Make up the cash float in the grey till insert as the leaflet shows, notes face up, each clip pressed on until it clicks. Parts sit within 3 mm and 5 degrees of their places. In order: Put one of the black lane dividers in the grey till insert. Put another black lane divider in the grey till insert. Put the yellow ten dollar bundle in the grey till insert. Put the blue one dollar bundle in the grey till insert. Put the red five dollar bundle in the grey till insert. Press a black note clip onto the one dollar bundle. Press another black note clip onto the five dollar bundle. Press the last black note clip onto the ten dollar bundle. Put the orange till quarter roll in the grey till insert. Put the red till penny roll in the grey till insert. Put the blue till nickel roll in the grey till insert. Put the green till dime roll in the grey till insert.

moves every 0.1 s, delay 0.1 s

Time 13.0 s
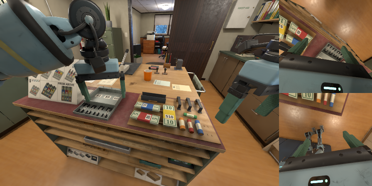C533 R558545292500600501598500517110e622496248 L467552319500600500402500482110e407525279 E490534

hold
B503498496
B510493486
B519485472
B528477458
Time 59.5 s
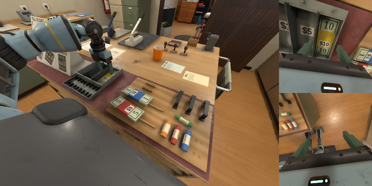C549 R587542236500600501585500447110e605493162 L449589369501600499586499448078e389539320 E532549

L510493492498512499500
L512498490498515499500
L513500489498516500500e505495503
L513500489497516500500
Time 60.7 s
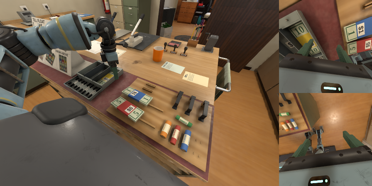C549 R589538231500600501585500447110e607488156 L468581352500599490537491408078e400532321 E532549

L513500489498516499500
L513500489498516499500e510495504
L514500489497515499496
L514499489497515499500
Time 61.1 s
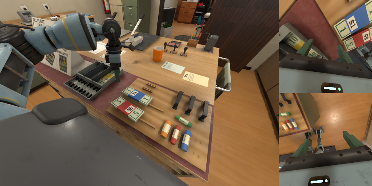C549 R587543237500600501585500447110e605494162 L471587351498599486514487402081e402536327 E532549

L513499489498516500500
L513500489498516500500
L513500489497516499500
L513500489497515499500
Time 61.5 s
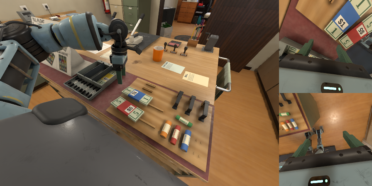C549 R587543237500600501585500447110e605494162 L476586347495599484491483402077e407535329 E532549

L513500489498515499500
L513500490498516499503
L514499490498516500500
L514500490498515500496
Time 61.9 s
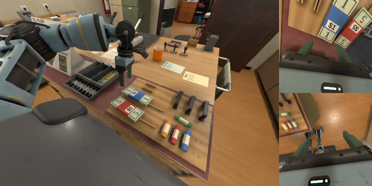C549 R587543237500600501585500447110e605494162 L482586342492598482467480408080e412535331 E532549

L515501489497514499500
L516503488497513499500e516498504
L518506487499508500500
L520509487
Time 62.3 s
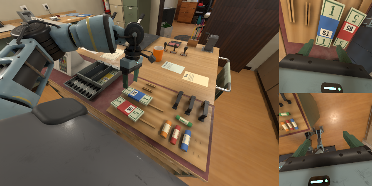C549 R587543237500600501585500447110e605493162 L489587337489597480448477418076e419535333 E532549

L518510489
L513506492
L507503496
hold
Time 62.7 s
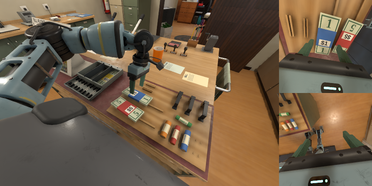C549 R589539232500600501585500447110e607488157 L499585328487597481446477419076e429531330 E532549

hold
hold
L500502499
L499504499500500500503
L499506499
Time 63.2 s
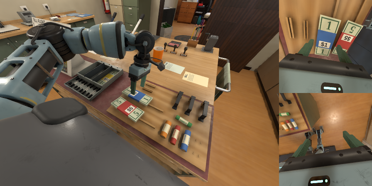C549 R589538232500600501585500447110e608488157 L500586327488597481446477419076e430531331 E532549

L499507499500500499495
L499509499
L499509499
L500509498
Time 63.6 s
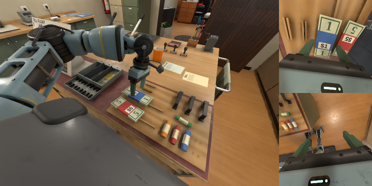C549 R589538232500600501585500447110e608488157 L499589327489597481446478419075e429533331 E532549

L500510498
L499510498
L499508498500500500503
L499506499
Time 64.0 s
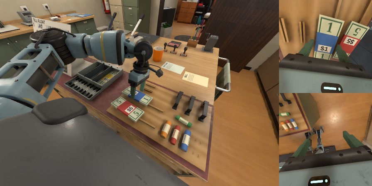C549 R589538232500600501585500447110e608488157 L499593326489597481446477419075e429535331 E532549

L500504499
L500502499500500500496
hold
hold
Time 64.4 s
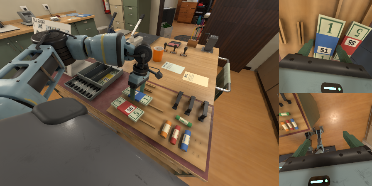C549 R589538232500600501585500447110e608488157 L499595326489597481446478419073e429536331 E532549

hold
hold
L500500500500500500472
hold
hold
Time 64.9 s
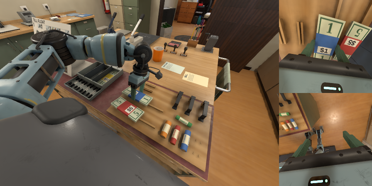C549 R589538232500600501585500447110e608488157 L499595326489597481446478419066e429536331 E532549

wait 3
L500494501e501493500
L500486502
L500479502
L499475505500499500500
